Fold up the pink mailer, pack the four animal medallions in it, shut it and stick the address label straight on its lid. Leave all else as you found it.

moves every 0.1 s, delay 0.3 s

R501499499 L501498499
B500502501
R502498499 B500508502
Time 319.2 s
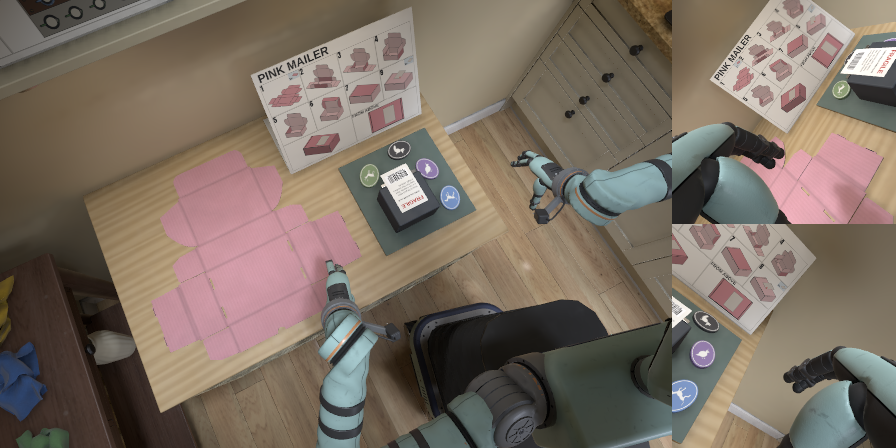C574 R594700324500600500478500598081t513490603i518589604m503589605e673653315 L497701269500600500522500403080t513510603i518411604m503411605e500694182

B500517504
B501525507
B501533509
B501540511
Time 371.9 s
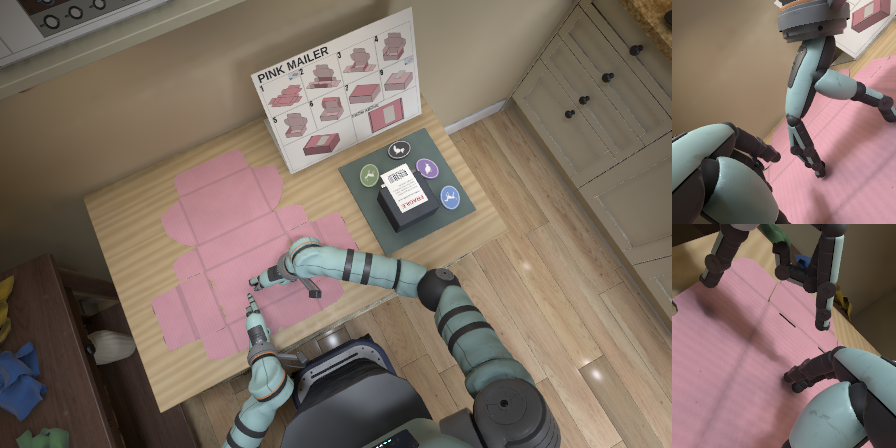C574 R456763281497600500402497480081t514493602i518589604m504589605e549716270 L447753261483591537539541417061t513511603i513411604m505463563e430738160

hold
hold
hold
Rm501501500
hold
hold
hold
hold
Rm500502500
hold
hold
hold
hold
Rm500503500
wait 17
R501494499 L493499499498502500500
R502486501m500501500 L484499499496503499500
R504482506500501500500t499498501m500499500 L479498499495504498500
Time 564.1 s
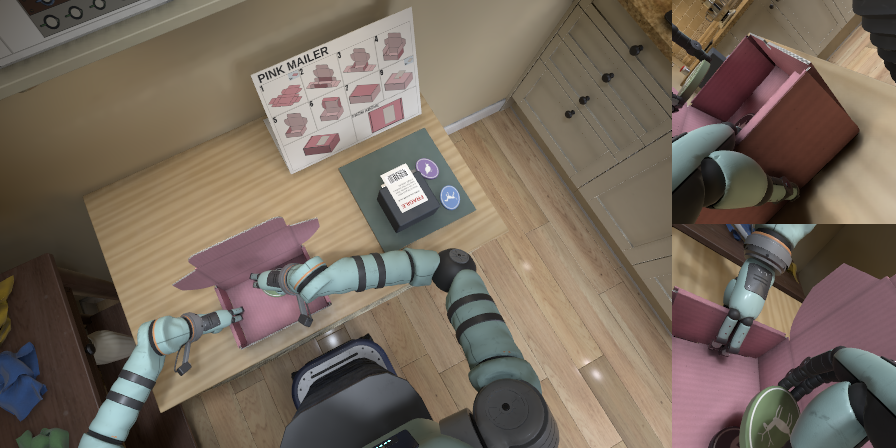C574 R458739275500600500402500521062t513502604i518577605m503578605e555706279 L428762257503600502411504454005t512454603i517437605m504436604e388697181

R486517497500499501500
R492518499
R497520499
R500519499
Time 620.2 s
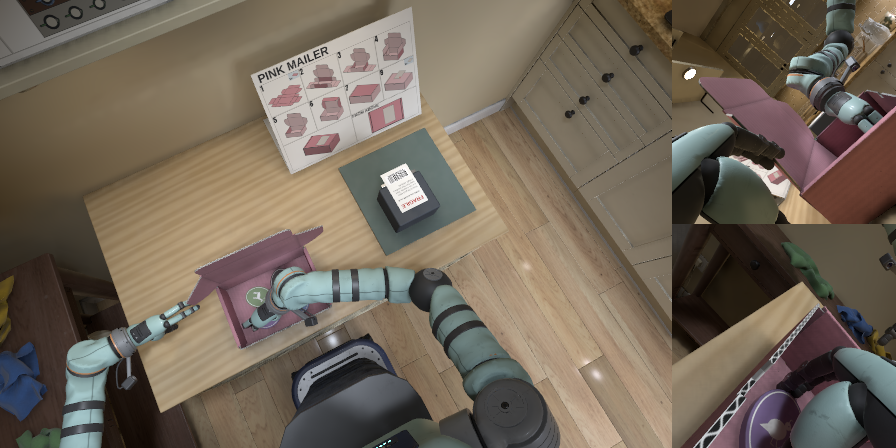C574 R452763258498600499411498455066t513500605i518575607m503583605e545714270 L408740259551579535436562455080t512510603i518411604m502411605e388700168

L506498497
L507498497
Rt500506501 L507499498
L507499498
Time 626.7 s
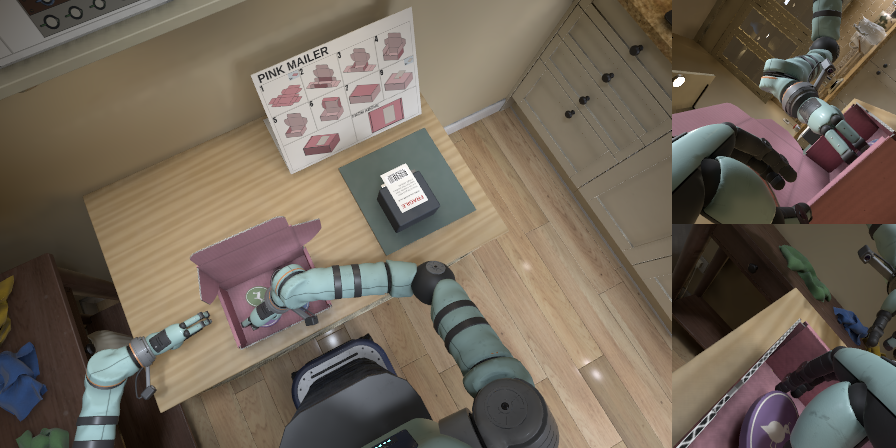C574 R453755258500600500411500455067t513499604i518573607m503583605e546711273 L419739254548580536434560456029t513479604i518439605m504436605e389702161

R511475507495502503500t500508501 L507496494501500508500
R512476510494503503500t500509501i499492500 L507496494501500508500
R514478513493504504500 L508496494501500508500
R516479514492504505500 L508497494501500508500
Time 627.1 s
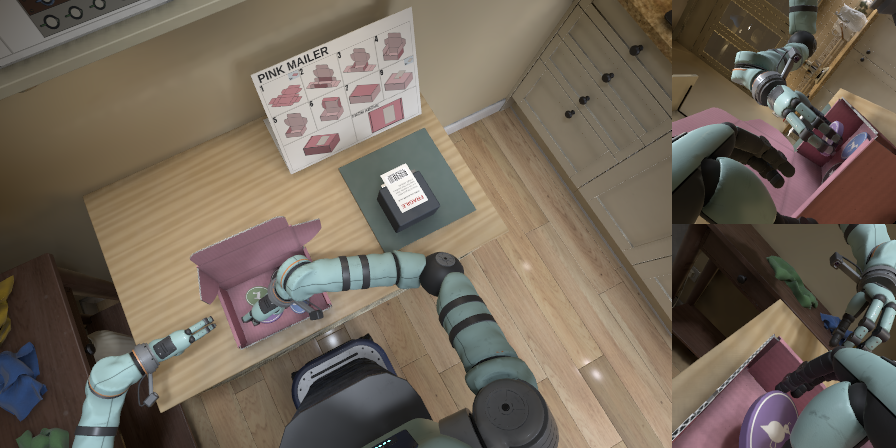C574 R456744261497600496410495456066t513499604i518573607m503583605e549707277 L420738251539584538427553456037t512485604i518436605m504435605e387698156

R518480513491504505500 L508497494501500508500
R519482514491504505500 L509497494501500508500
R520483516491504505500t501509501 L510498495501500508500
R520482516491504505500 L510500495501500508500
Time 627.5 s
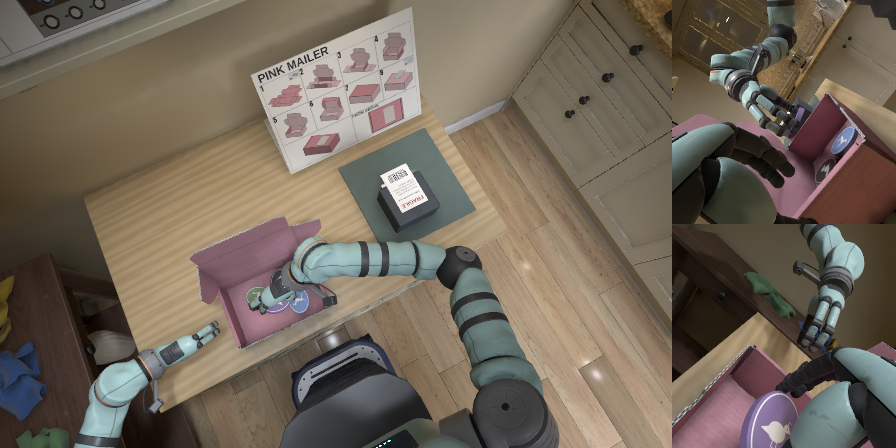C574 R462735266489598486408485463066t512499605i517573607m503583605e558705280 L423737249528588539421544457037t512485604i518436605m504435605e385694153

R520481517491504505500 L510500495501500509500
R520482517491505506500 L510500495501500509500
R519483516491505506500t501510501 L510501495501501508500
R517484516491504505500 L510501496501501508500
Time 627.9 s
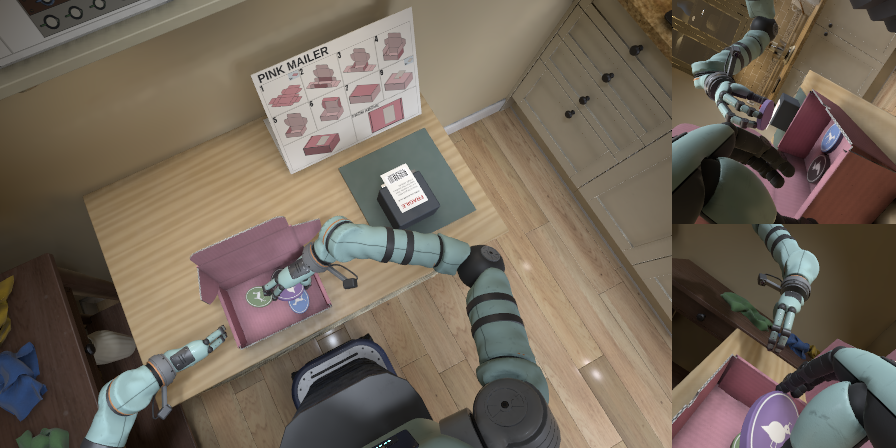C574 R470727273481594474408473472066t513499605i517573607m503583605e568704280 L426738247517590541417535457037t512485604i518436605m504435605e384690152

R514485517491504505500 L509501496501500508500
R512484517491504505500 L509500496501500508500
R512484516491504505500 L509500495501500508500
R512484517491505505500 L510500495501500508500
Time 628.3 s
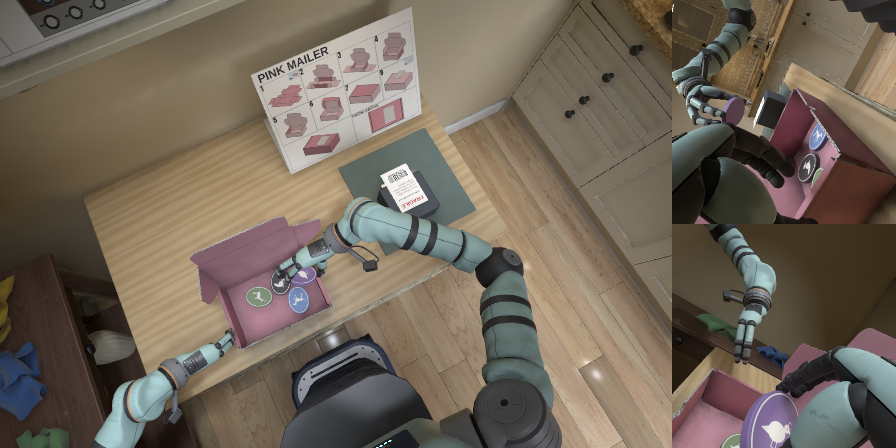C574 R477720280471588463409462482066t513500605i517573607m503583605e577703279 L430739245505591542412524458037t512485604i518436605m504435605e383685153

R512485517491505505500 L510500495501500507500
R512486517492504505500 L509501497501500507500e500503505
R511486518492504505500 L508503499501500507500e501505507
R510486517492504505500 L507505503501500507500
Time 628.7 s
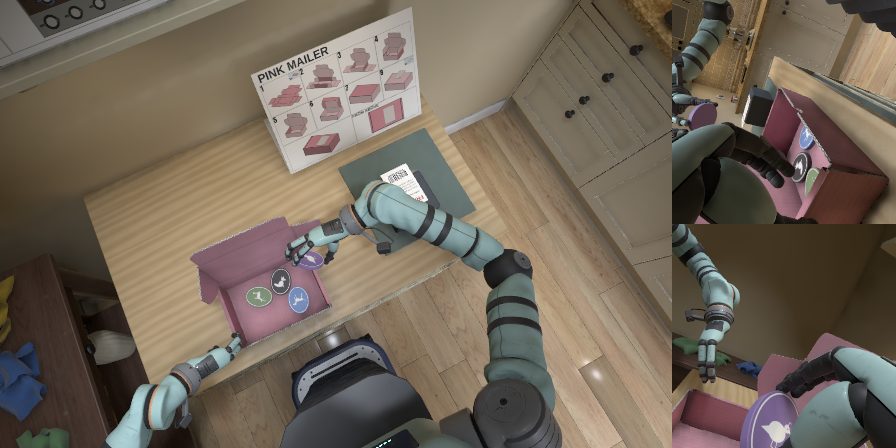C574 R482713287461580454412454495066t513500605i517573607m503583605e581703278 L433739243494590544410515459037t512485604i518436605m504435605e382683154

R510486515492504505500 L506507506501500507500
R507488515493504505500t500509500 L504510507501500506500
R503489515493503504500 L502510508501500505500
R499489515493503504500 L500511507500500503500
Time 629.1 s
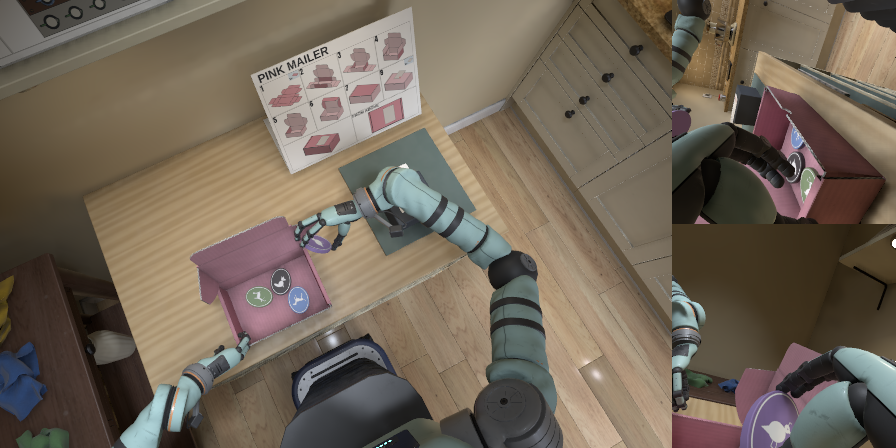C574 R486707295452570447416447506066t513500605i517573607m503583605e583703277 L436742244485588545409506459037t512485604i518436605m504435605e382686156

R495490516494503504500e486505502 L499511506
R493490515495503504500t501509501i500492500e481508501 L498511506
R493491514495503503500e483505501 L498511505
R493491513495503503500e484502502 L498509504
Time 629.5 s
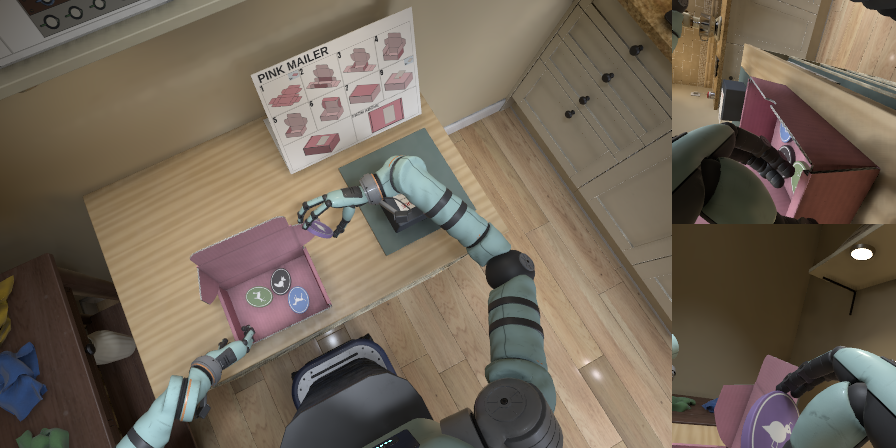C574 R487702302445561442420443516066t512500604i517573607m503583605e582703277 L436747248480587546409501459037t512485604i518436605m504435605e384692160

R494492511496503502500t500500501i500503500m500501500e483504501 L498508504
R496495507497502501500t500490500i500516499 L499504502
R499498502499501501500t499489499i500517498 L500501500
Rt500492499i500512498
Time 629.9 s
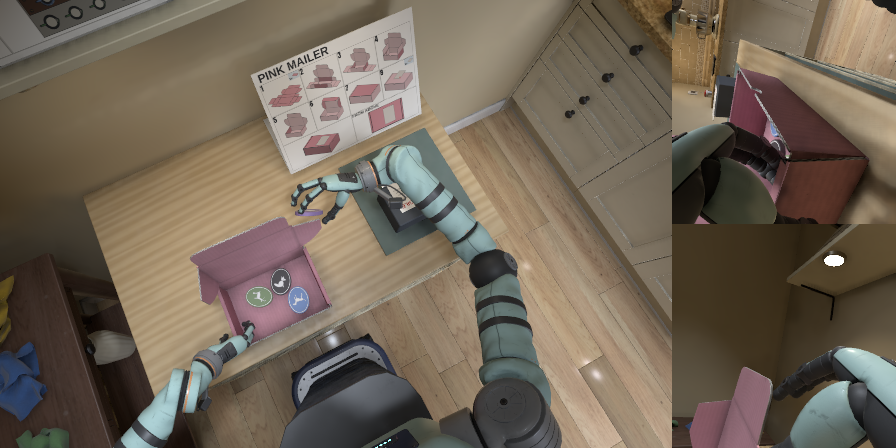C574 R483699309440553440423440524054t513507605i517566607m503583605e575705278 L435752250480587546409501459037t512485604i518436605m504435605e385695162

hold
Ri500501499
Ri500499500
hold
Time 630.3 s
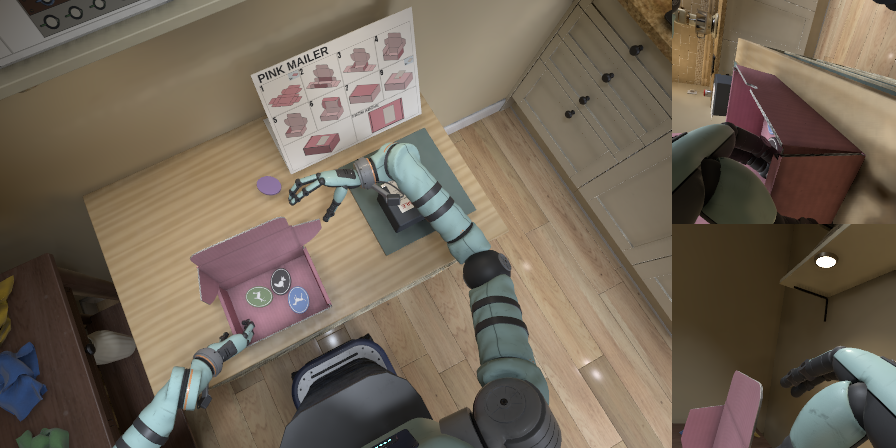C574 R482698310439552440424440526075t513496605i517584606m503583605e572706278 L435753251480587546409501459037t512485604i518436605m504435605e386696162

Lt500495500i500504500m500504500
Lm500505500
Lt500495500i500504500
Lt500496500i500504500m500505500
Lt500496500i500504500m500505500
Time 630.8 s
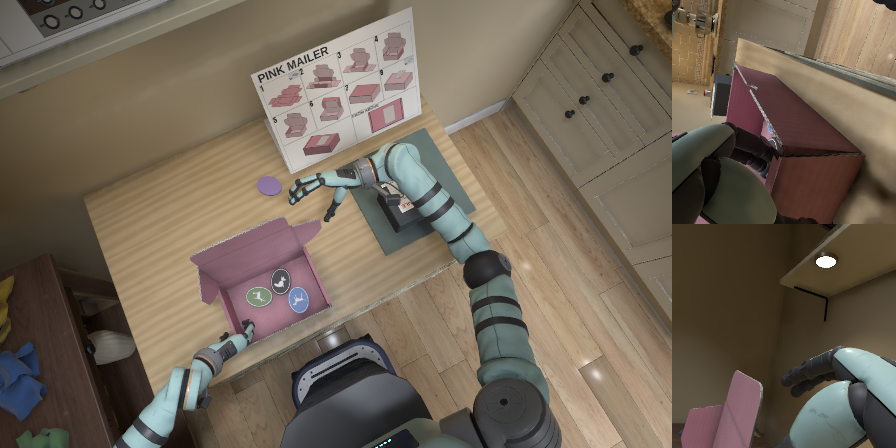C574 R482698310439552440424440526076t513495605i517584606m503583605e572706278 L435753251480587546409501459036t512485604i518436605m504436605e386696162

Lt500496500i500504500m500505500
Lt500496500i500504500m500505500
Lt500496500i500504500m500505500
Lt500496500i500504500m500505500
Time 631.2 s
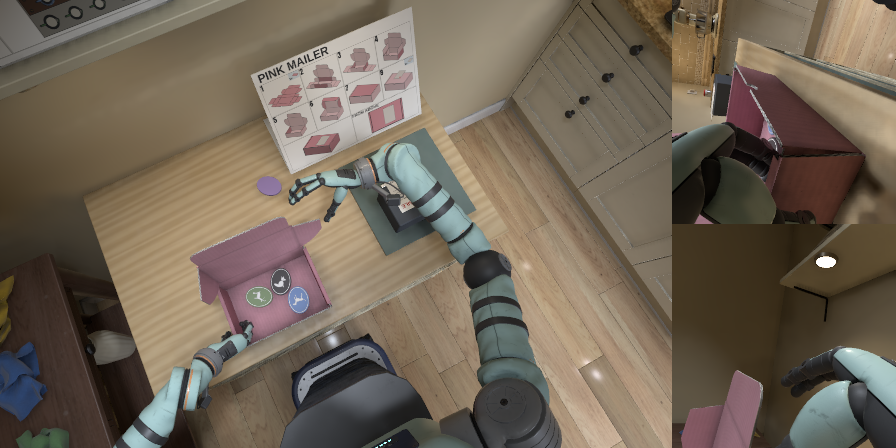C574 R482698310439552440424440526076t513495605i517584606m503583605e572706278 L435753251480587546409501459024t513479604i518442605m504442605e386696162

Lt500496500i500504500m500505500
Lt500496500i500504500m500505500
Lt500496500i500504500m500505500
Lt500495500i500504500m499500500
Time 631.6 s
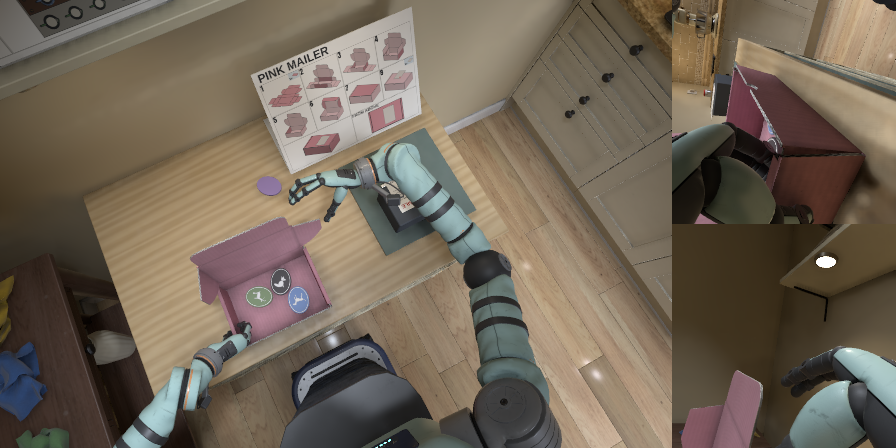C574 R482698310439552440424440526076t513495605i517584606m503583605e572706278 L435753251480587546409501459015t513475604i518446605m504448605e386696162

Lt500500499i500505500m500499499
L500502499t500496499i500502500m500503499
L500505499t502481492i499511495m500509496
L501506499t504468483i498520489m500513494
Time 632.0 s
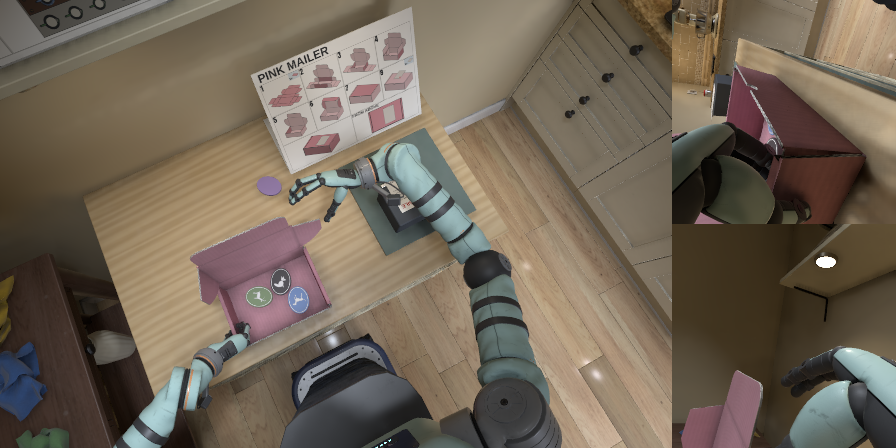C574 R482698310439552440424440526076t513495605i517584606m503583605e572706278 L435753251480587546409501459008t513471605i518451605m504451606e386696162

L501505499t506463477i498524486m501515492
L500505499m502514493
L500506499i498522487
L500507499t508464478
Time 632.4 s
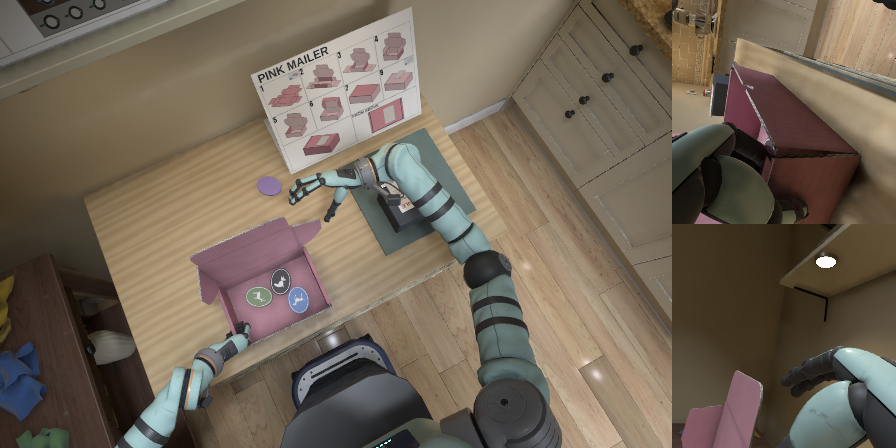C574 R482698310439552440424440526076t513495605i517584606m503583605e572706278 L435754251480586546409501459004t512469604i518453605m502453605e386697162

L500507500
R499499500
L499507500
L499508500
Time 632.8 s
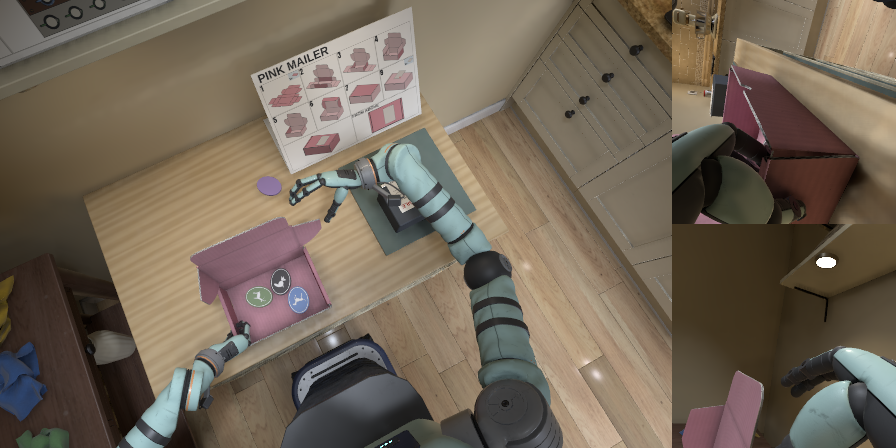C574 R483698310439552440424440526076t513495605i517584606m503583605e572706278 L435755251480586547409501459003t510469604i517453604m500453605e386697162

hold
hold
hold
hold
hold
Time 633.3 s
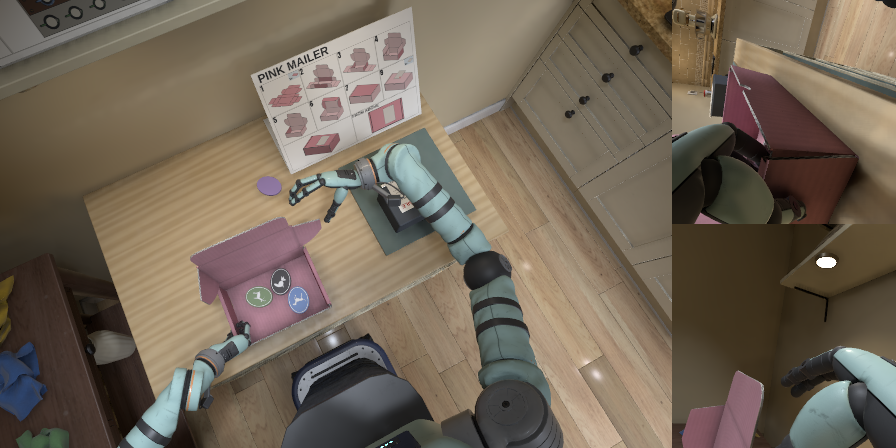C574 R483698310439552440424440526076t513495605i517584606m503583605e571706278 L435755251480586547409501459003t510469604i517454604m500453604e386697162

hold
hold
hold
L499508500
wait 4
R494501497t500503500i500497500m500497500
R488504494t500510501i500494501m500496500
R483507492t500501500i500499500m500498500
R481509490t500507501i500496501m500497500
R480509490500501501500t501520500i500487501m500492500
R480509489t500500499i500501500m500499500
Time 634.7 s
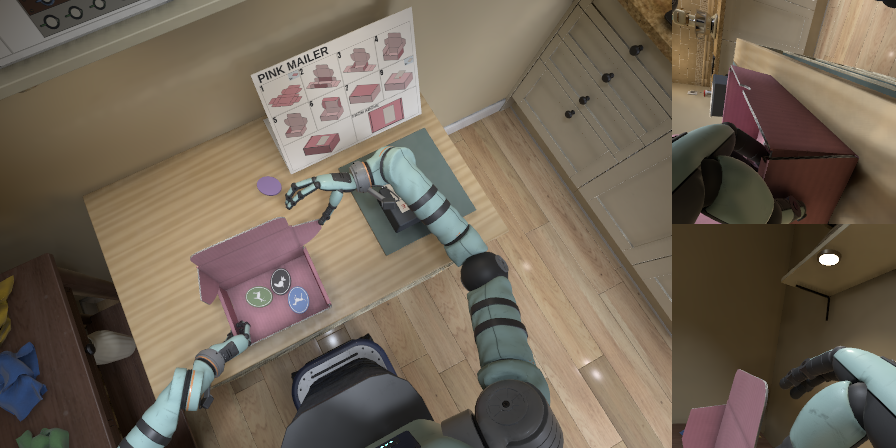C574 R479700308439552440424440526067t513500605i517580606m503581605e570707278 L435755251480586547409501459003t510469604i517454604m500453604e386697162

R480508489501499502500t500508500i500496500m500497500
R481508490502497503500t499487499i500508498m500505500
R484507492502497503500
R488506494502497502500
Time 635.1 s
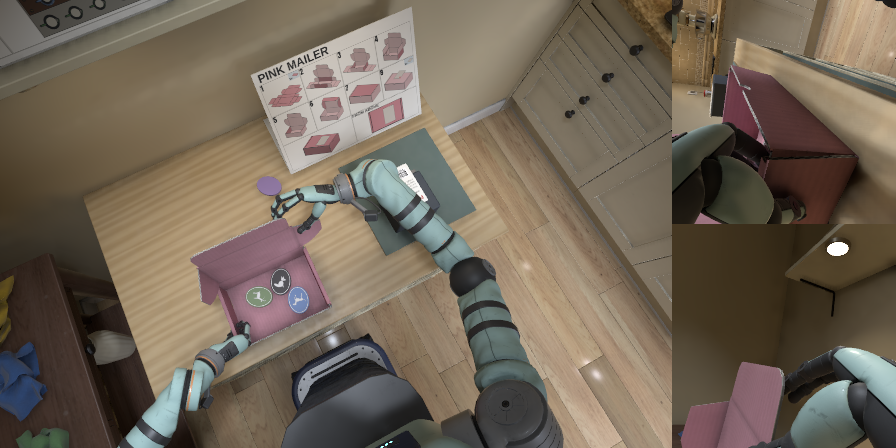C574 R471704304438551440425439526054t513509606i517575607m503577605e565711276 L435755251480586547409501459003t510469604i517454604m500453604e386697162

R493503497502498501500t500495499
hold
hold
hold
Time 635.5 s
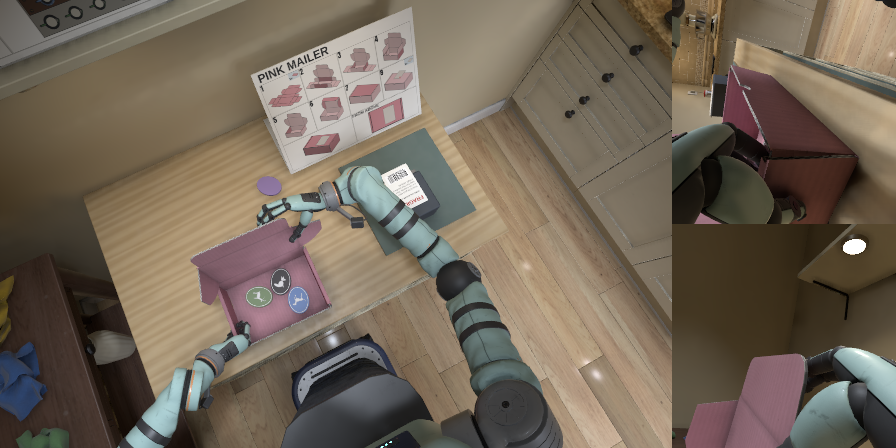C574 R464707300439550439427435520068t512499605i517580605m503580605e559712274 L435755251480586547409501459003t510469604i517454604m500453604e386697162

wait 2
R500499501
R500500502
hold
R499499500
hold
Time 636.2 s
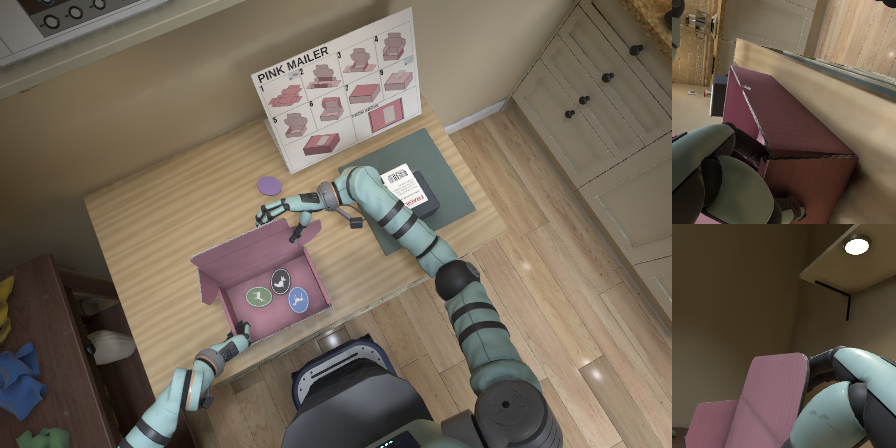C574 R464707300439551439427435520070t512498605i517581605m503581605e558712274 L435755251480586547409501459003t510469604i517454604m500453604e386697162

hold
R499499500501499502500
R498498501503496504500
R498497501506495505500
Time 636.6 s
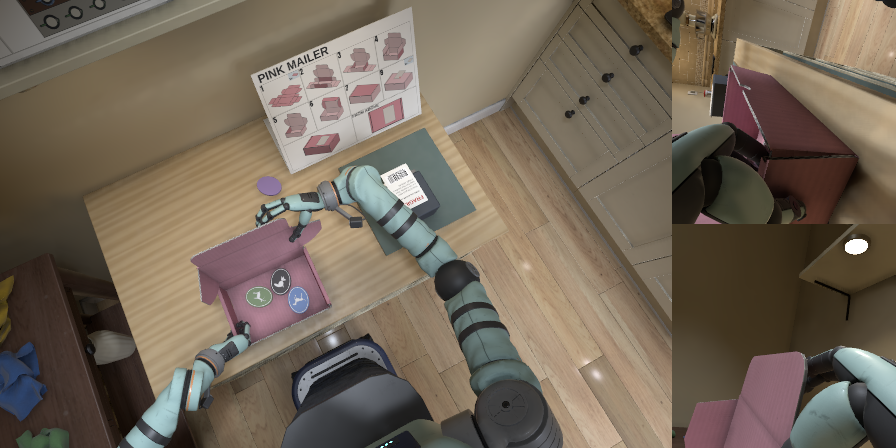C574 R464707301439551439427435520070t512498605i517581605m503581605e558712275 L435755251480586547409501459003t510469604i517454604m500453604e386697162

R499497500508495505500
R499498498509496505500
R500498497510498505500
R501498497511500505500
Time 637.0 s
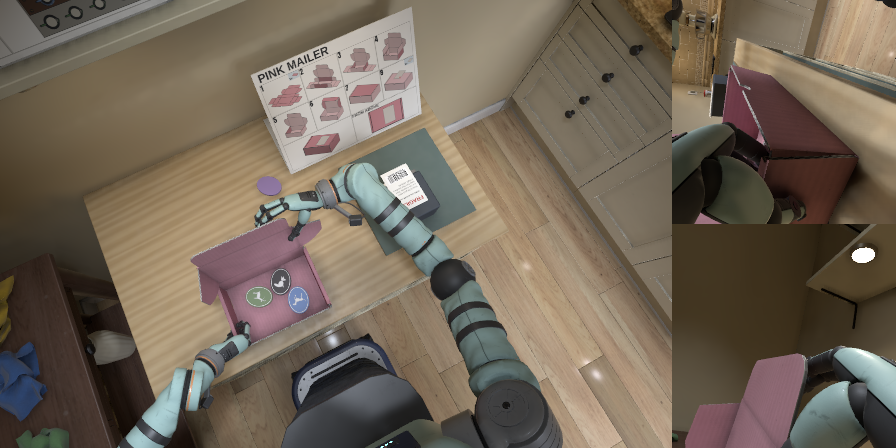C574 R464707301439551439429431513070t512498605i517581605m503581605e555711275 L435755251480586547409501459003t510469604i517454604m500453604e386697162

R501498497511500505500i501500500
R501497497512499505500
R501497496513499505500t498501500
R501498496512499505500t497502500i502500500
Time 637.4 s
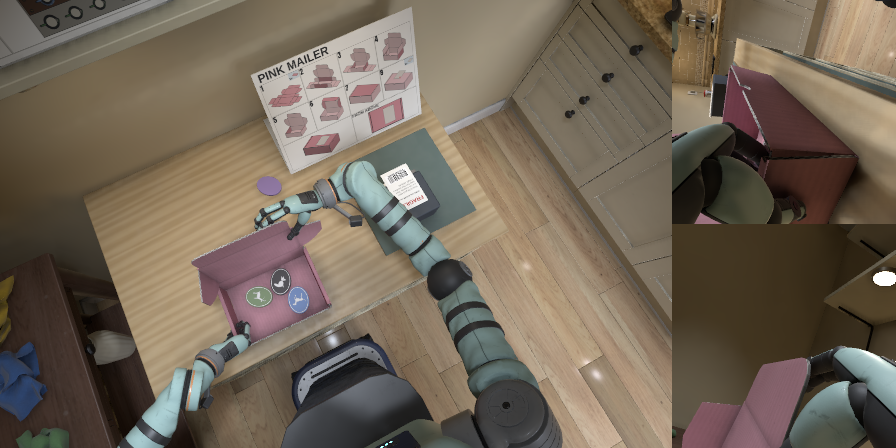C574 R464707300437555445434424500071t514497605i517581605m503581605e554712275 L435755251480586547409501459003t510469604i517454604m500453604e386697162

R501498497512499505500t495502500
R501499497512499505500 L500508500
R501500496513499506500t493501500i503500501
R501500496513498506500t492501500
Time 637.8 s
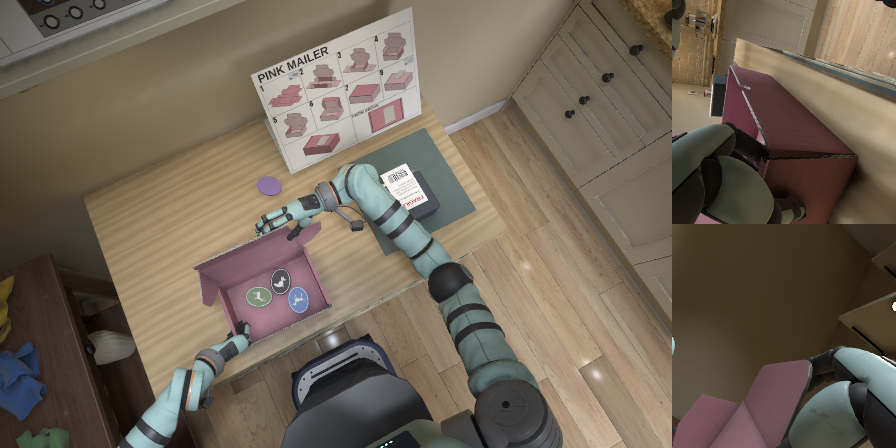C574 R464706299433559455440421486071t516497605i516580605m503581605e555713273 L435755251480586547409501459003t510469604i517454604m500453604e386697162

R501501496512497506500i504499501
R501502495512497505500t490501499
R501503496511496504500
R501504496510495504500t494503500i502498500m500498500
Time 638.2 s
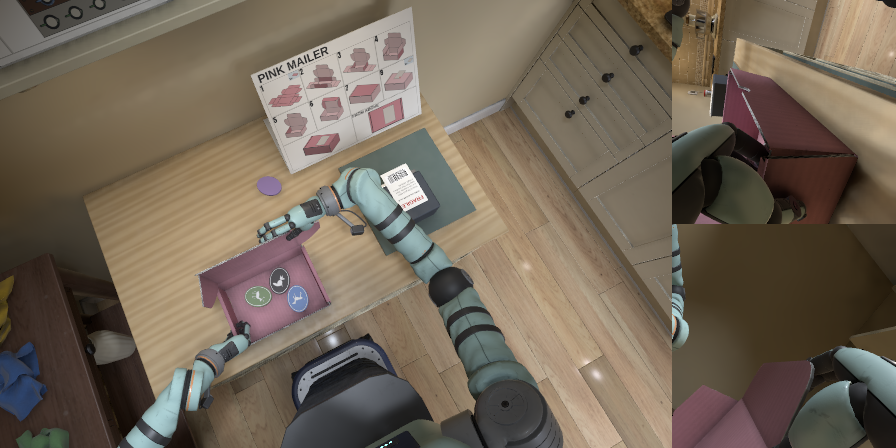C574 R464706297428561466446420472070t517498605i516582605m503581605e555716271 L435755251480586547409501459003t510469604i517454604m500453604e386697162

R500505497510495503500t496509501i501493501m500497500
R500505497510495502500t496508501
R500506497510495502500t496503500i501494501m500499500
R500507497510496501500t496499500i502495501
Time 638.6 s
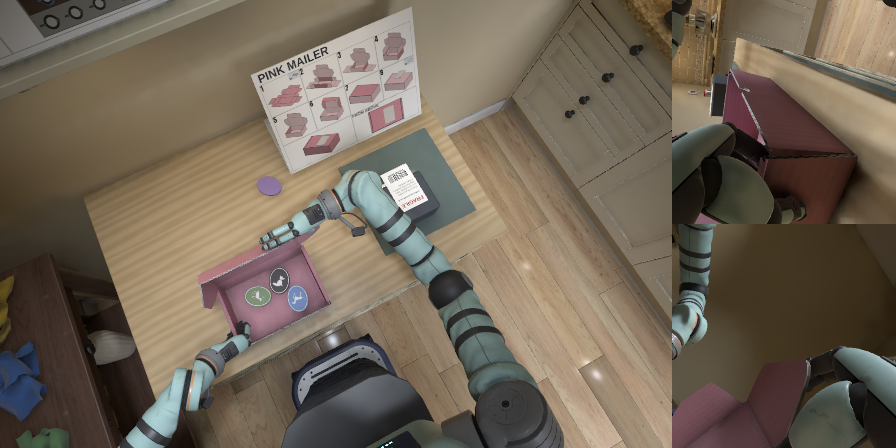C574 R465707296425560473453423458068t517500605i517582605m503580605e555717270 L435755251480586547409501459003t510469604i517454604m500453604e386697162

R500506498507498500500t496496499m500501500
Rt496494499i502496501
R499503501501499499500m500502500
R499503501501499499500t497494499
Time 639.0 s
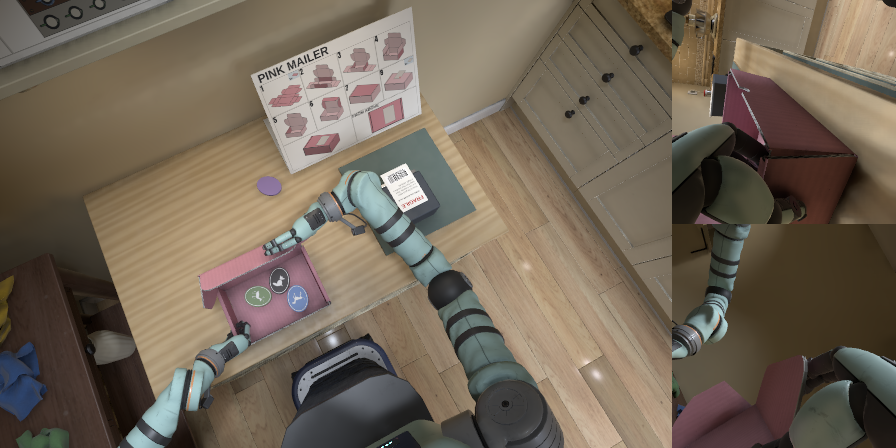C574 R466709294425562478458428445060t517507606i516583605m503578605e555717270 L435755251480586547409501459003t510469604i517454604m500453604e386697162

R499502501t497494499i502497500
R499502501
hold
R500503500503500499500
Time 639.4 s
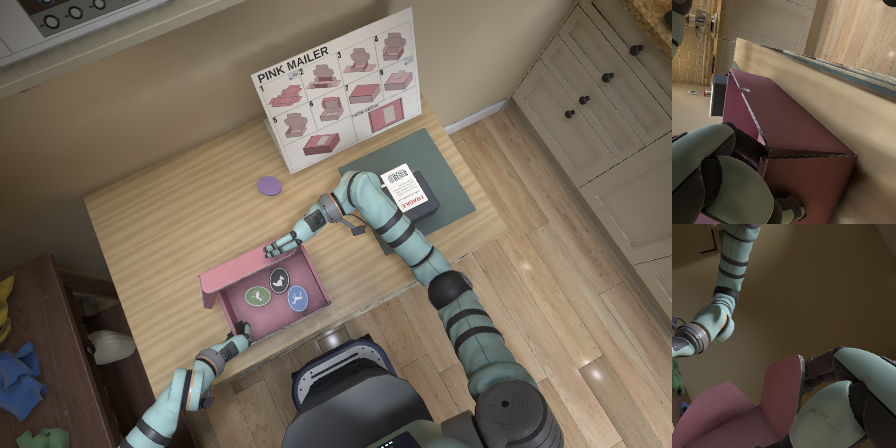C574 R466710294425562479458429443063t516505605i516583605m503580605e555717270 L435755251480586547409501459003t510469604i517454604m500453604e387697162

R500504499505500499500t497495500
R499504499505500499500i502497501
R499505499506500499500
R499505498506500499500
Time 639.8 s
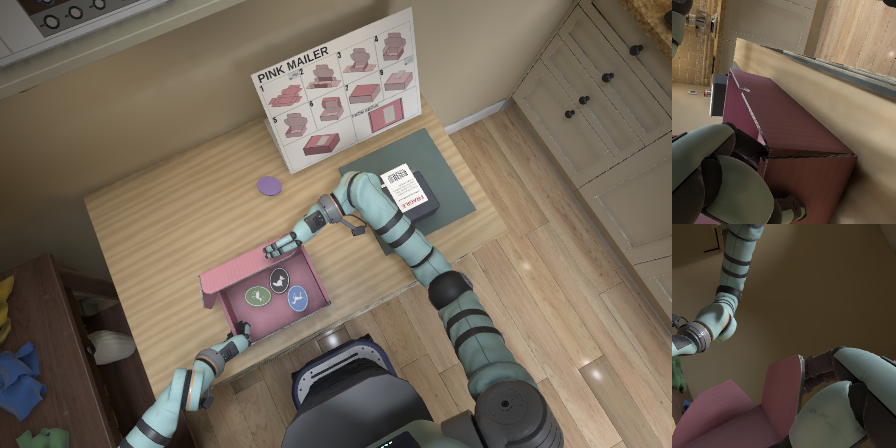C574 R466710294425563480458431441065t516504605i516583604m503580605e555717270 L435755251480586547409501459003t510469604i517454604m500453604e387697162

R499506498506501499500
R499506498506501499500
R499506498506500499500
R500507498503500498500
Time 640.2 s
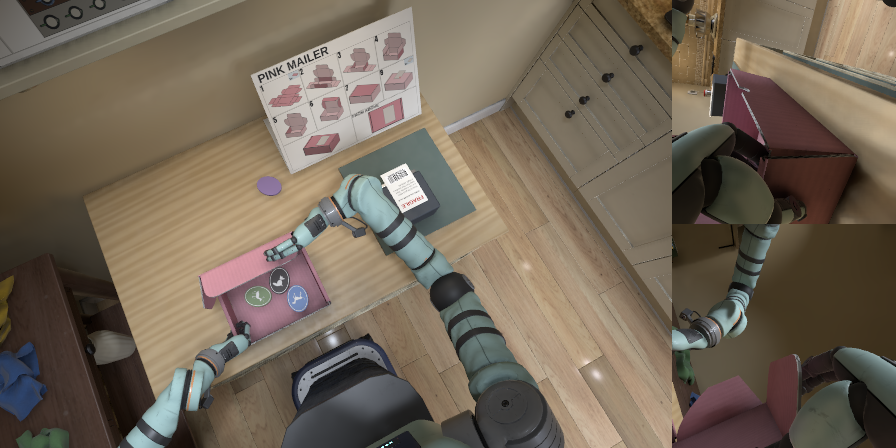C574 R466711293425564486457436436066t516503606i516583604m503580605e556718269 L435755251480586547409501459003t510469604i517454604m500454604e386697162

R500508498500501497500
R499507498t497500499i502495501m500497500
R499507499499501498500t498503499i501494501m500496500
R499507499498502497500t499504500i501493501
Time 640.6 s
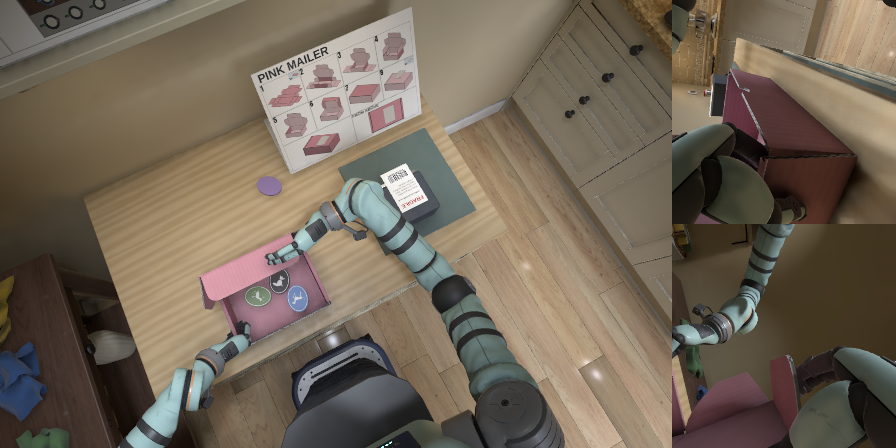C574 R467713292425566490456440434067t515502606i516583604m503580605e557719268 L435755251480586547409501459003t510469604i517454604m500453604e386697162

R499507499498502497500t499496500i501498501m500503500
R500507499498501498500i501498501
R500507499498501498500i501498501m501504500
R499507499498501497500
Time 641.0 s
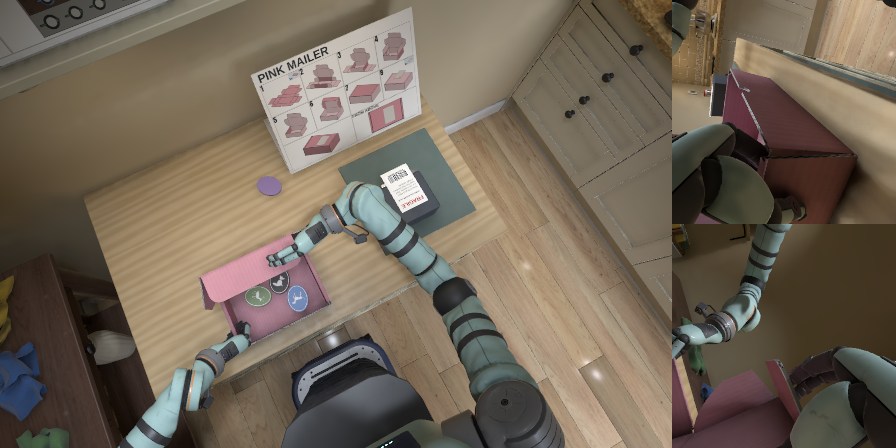C574 R467715291427567490453439436063t513504605i517581605m503577605e558720267 L435755251480586547409501459003t510469604i517454604m500453604e386697162

R499507499498502497500i501495501
R500507499498502497500
R501507499499502497500i501495501
R502507500499503497500i501495501
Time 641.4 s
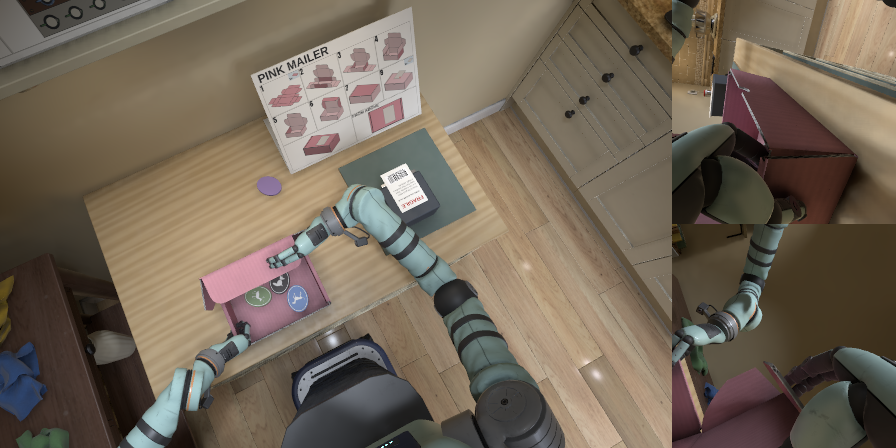C574 R467718291428568489451438438072t512498605i517583605m504582605e559721266 L435755251480586547409501459003t510469604i517454604m500454604e386697162

R502507501498503496500i501495501m500498501
R501508501498504496500i501495501m500496501
R501508501499504497500m500494501
Ri500496501m500493501
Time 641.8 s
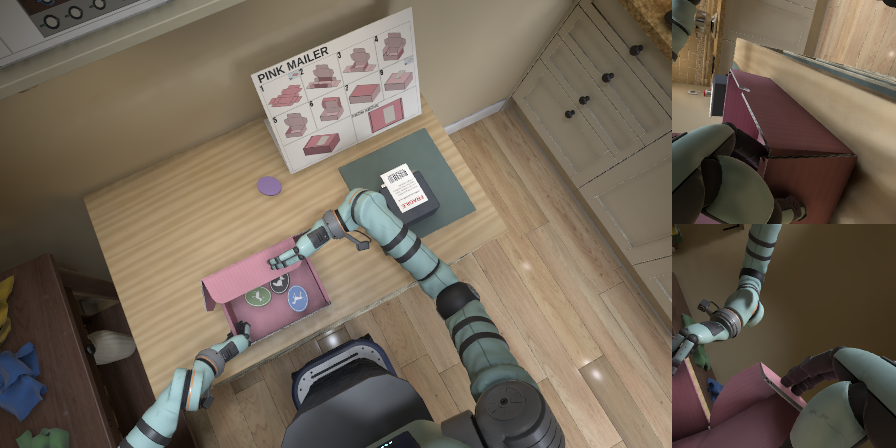C574 R468720290429570490447438442073t512498605i518582605m503585605e560723265 L435755251480586547409501459003t510469604i517454604m500453604e386697162

hold
Rm501493500
Rm501493500
R500502502499501498500m501493500
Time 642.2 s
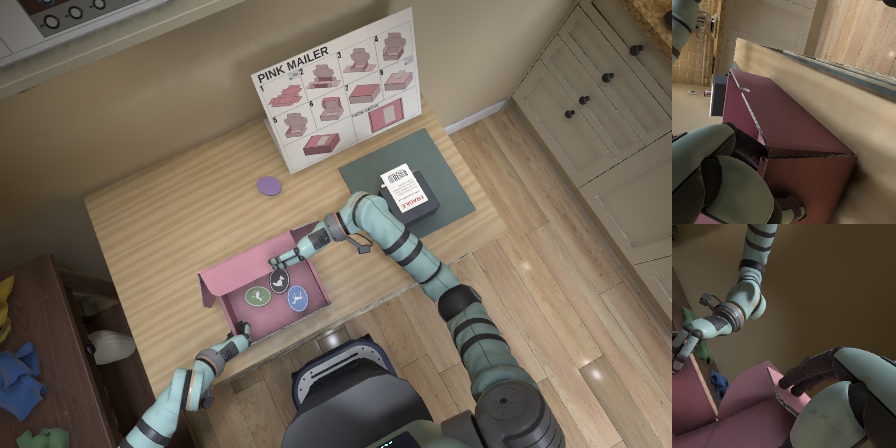C574 R468722290431572492443439445071t512498605i519579606m503584605e561724263 L435755251480586547409501459003t510469604i517454604m500453604e386697162

R501503502498502498500i499499499m500493500
R501505502498504498500i499500499
R501506503498505497500i499501499
R502506503498504497500i500503500
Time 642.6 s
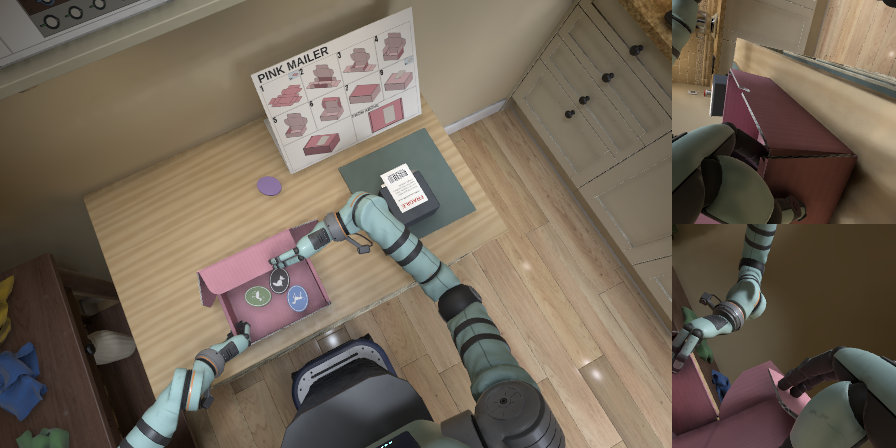C574 R468722290431572492442439445069t512498605i518578606m504582605e561724263 L435755251480586547409501459003t510469604i517454604m500453604e387697162

R502506503498504498500
R502505502498504498500
R501503502498503498500
hold
